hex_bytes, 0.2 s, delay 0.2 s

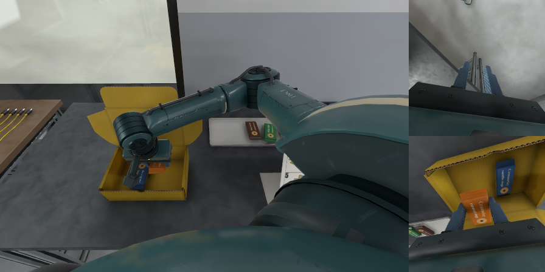R -141 452 326, 1 95 31, -100 1 -1, 47. L -443 388 -22, 0 100 0, -77 0 -64, 30. Base. Head -40 46. Camera 572, 0 72 70, 100 0 0

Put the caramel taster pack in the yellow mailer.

7FF804802800800800AA7800800800800800800BA8800800800800800
